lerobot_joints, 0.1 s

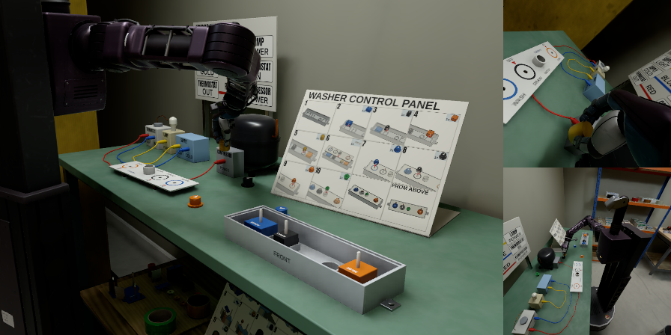R joints 75 94 -97 127 105 -32 -50, 355 -255 124, 17 6 -98, 44 89 13, 22, tips 13 24 104, 20 56 105, 5 60 105, -9 36 47, -18 35 43. Torso joints 709. Base. Camera -641 -969 380, 82 51 -26, 53 -85 0
{"j1.pos": 74.9, "j2.pos": 94.2, "j3.pos": -96.6, "j4.pos": 126.8, "j5.pos": 105.5, "j6.pos": -32.4, "j7.pos": -49.7, "grip.pos": 27, "thumb_x.pos": 13.2, "thumb_y.pos": 23.5, "thumb_z.pos": 104.1, "index_x.pos": 19.8, "index_y.pos": 56.1, "index_z.pos": 105.2, "middle_x.pos": 5.2, "middle_y.pos": 59.9, "middle_z.pos": 105.0, "ring_x.pos": -8.7, "ring_y.pos": 36.3, "ring_z.pos": 46.9, "little_x.pos": -18.5, "little_y.pos": 35.5, "little_z.pos": 42.8, "t1.pos": 708.7, "forward.pos": 0.0, "left.pos": 0.0, "turn_left.pos": 0.0}

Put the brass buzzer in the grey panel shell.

{"j1.pos": 77.5, "j2.pos": 107.2, "j3.pos": -102.7, "j4.pos": 127.3, "j5.pos": 114.4, "j6.pos": -31.6, "j7.pos": -63.5, "grip.pos": 9, "thumb_x.pos": 14.8, "thumb_y.pos": 42.1, "thumb_z.pos": 97.5, "index_x.pos": 18.8, "index_y.pos": 49.1, "index_z.pos": 103.2, "middle_x.pos": 5.1, "middle_y.pos": 50.0, "middle_z.pos": 101.2, "ring_x.pos": -8.8, "ring_y.pos": 36.6, "ring_z.pos": 46.8, "little_x.pos": -17.9, "little_y.pos": 34.7, "little_z.pos": 42.5, "t1.pos": 709.8, "forward.pos": 0.1, "left.pos": -0.1, "turn_left.pos": 0.0}
